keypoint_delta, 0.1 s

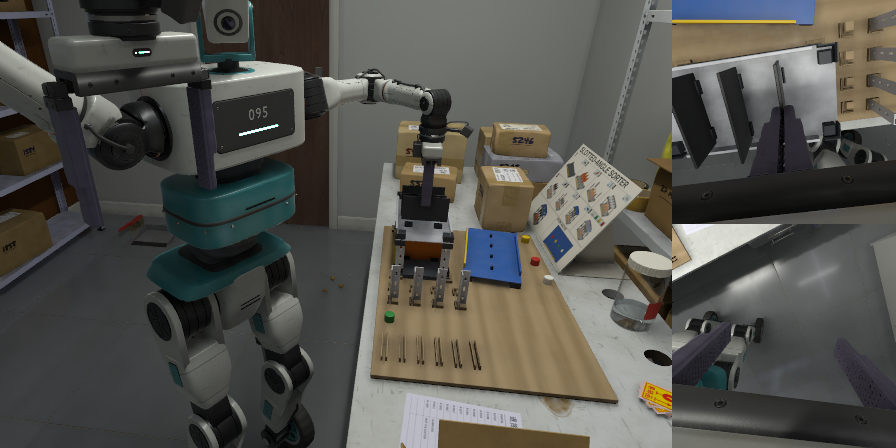R -202 196 478, 0 100 0, -64 0 -76, 128. L 244 476 1131, 0 100 0, -13 0 -99, 3. Base. Camera 684, 0 44 90, 100 -1 0

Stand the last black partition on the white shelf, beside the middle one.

L499509500501501505500501496
